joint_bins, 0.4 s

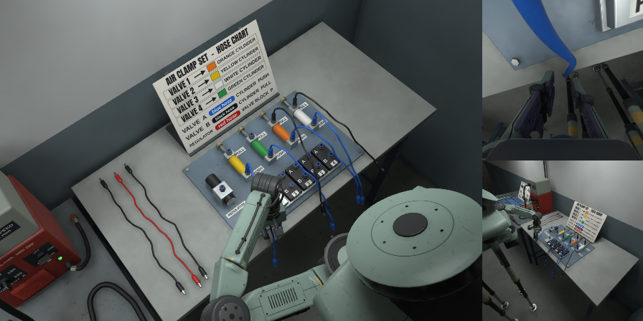R joints -77 109 75 142 -121 -93 -41, 461 30 897, -20 9 -98, -42 -91 0, 25. Torso joints 619. Base. Camera 134 390 2236, 38 -31 -87, -69 -72 -5

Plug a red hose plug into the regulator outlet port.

132 139 106 89 111 105 147 53 127 128 128 128
